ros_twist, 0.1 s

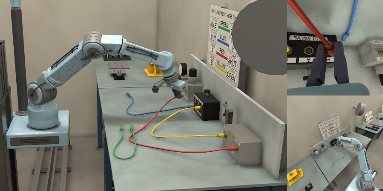R 702 -155 951, 37 17 -91, -44 90 -1, 13. Base. Camera 248 -1956 1519, 15 94 -30, 99 -16 2

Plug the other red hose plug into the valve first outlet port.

twist: {linear: {x: 0.063, y: -0.082, z: 0.060}, angular: {x: 0.01, y: -0.01, z: -0.78}}
gripper: {position: 0.000}
cmd_vel: {linear: {x: 0.000, y: 0.000}, angular: {z: 0.00}}
